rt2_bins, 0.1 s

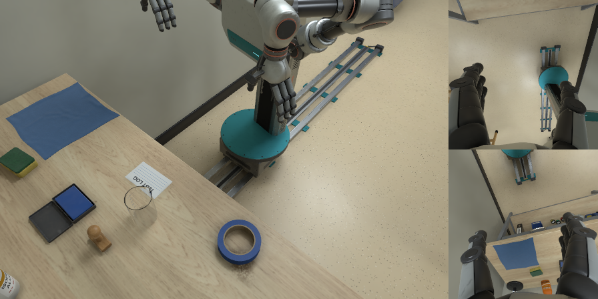R 559 25 285, 0 0 -100, 0 100 0, 126, tips 0 -75 145, 23 74 147, 0 74 147, -23 74 147. L 476 487 196, 0 0 -100, 0 -100 0, 126, tips 0 76 145, 23 -74 147, 0 -74 147, -23 -74 147. Base. Camera 999 948 787, -40 -51 -76, -79 62 1

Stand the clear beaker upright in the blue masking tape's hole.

0 128 128 128 128 128 128 0 128 128 128 128 128 128 128 128 128 128 128 128 128 128 128 128 128 128 0 128 128 128 128 128 128 128 128 128 128 128 128 141 131 119
